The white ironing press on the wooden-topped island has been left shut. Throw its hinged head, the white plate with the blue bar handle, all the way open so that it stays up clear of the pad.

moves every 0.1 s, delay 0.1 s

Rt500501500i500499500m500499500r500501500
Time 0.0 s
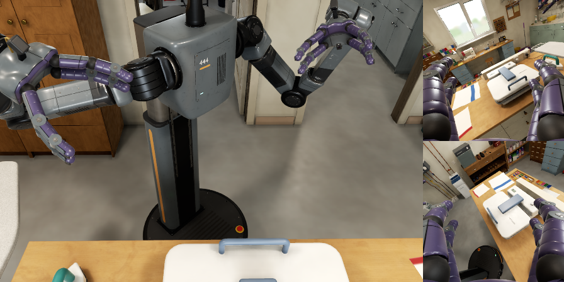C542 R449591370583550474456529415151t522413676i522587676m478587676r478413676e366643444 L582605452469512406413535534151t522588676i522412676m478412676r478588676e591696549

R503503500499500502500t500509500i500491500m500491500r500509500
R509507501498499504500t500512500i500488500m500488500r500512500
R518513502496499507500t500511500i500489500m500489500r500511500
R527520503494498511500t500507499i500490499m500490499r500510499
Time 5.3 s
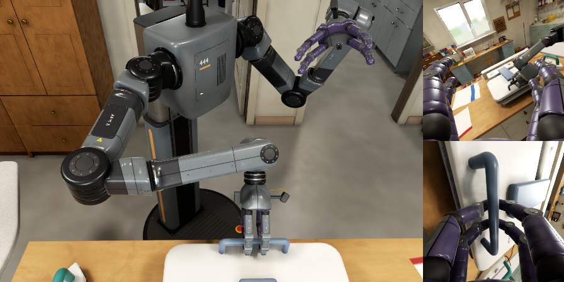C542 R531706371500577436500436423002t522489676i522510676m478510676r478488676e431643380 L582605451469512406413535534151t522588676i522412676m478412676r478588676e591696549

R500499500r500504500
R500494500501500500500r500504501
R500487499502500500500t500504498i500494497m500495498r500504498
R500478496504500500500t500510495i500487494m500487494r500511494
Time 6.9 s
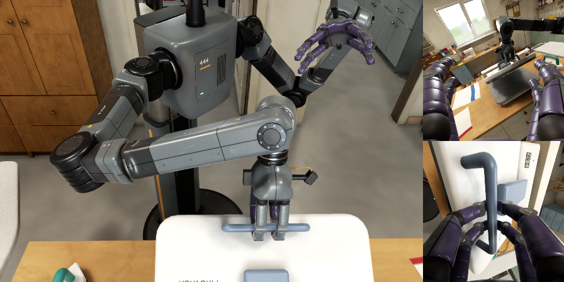C542 R531657350500594467501467406000t522490677i522502674m478502674r478491675e431630379 L582605452469512406413535534151t522588676i522412676m478412676r478588676e591696549

R500468461508501500500e520485497
R500471461507500499500e518480498
R500475462507500499500e519480499
R499480465506501500500e520482500
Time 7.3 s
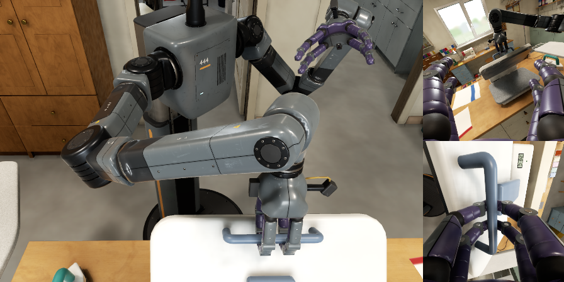C542 R531644335500598480502480402000t522490677i522502674m478503674r478491675e440624377 L582605452469512406413535534151t522588676i522412676m478412676r478588676e591696549

R500484469505501500500e519482501
R500487474503501500500e515485502
R499490479502501499500e513490501
R499494486502501499500e509494501
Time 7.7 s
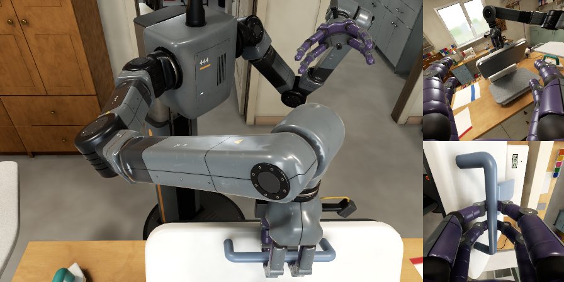C542 R531637322500599489501489401000t522490677i522502674m478503674r478491675e448616377 L582605452469512406413535534151t522588676i522412676m478412676r478588676e591696549

R499496490
R499496492
Ri500462471
R499497493500501499500
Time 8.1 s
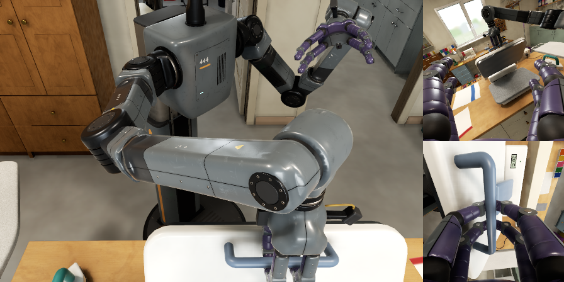C542 R531636320500600491502491400000t522489677i522501673m478502674r478491675e451615378 L582605452469512406413535534151t522588676i522412676m478412676r478588676e591696549

hold
R499499493t500530483i500473481m500470480r500535478
R499499495t500513495i500494497m500492496r500513495
R499499497t500499499i500510502m500508502r500496500
